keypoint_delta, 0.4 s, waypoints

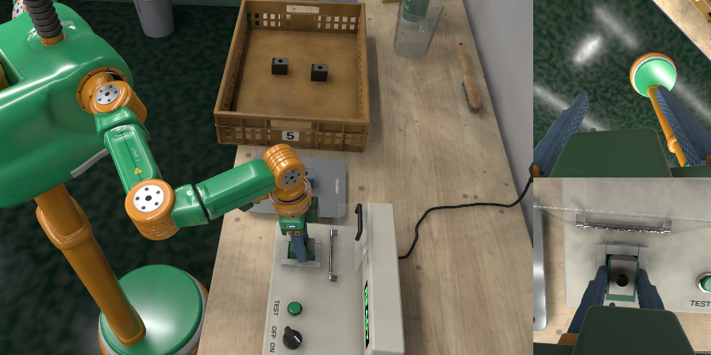R 53 781 474, 16 99 -3, -13 -1 -99, 31. L -323 581 1126, 0 100 0, 63 0 -78, 80. Camera 870, -2 77 64, 100 2 0

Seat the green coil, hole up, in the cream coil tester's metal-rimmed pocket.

R502504499498499526492500478 L501500500
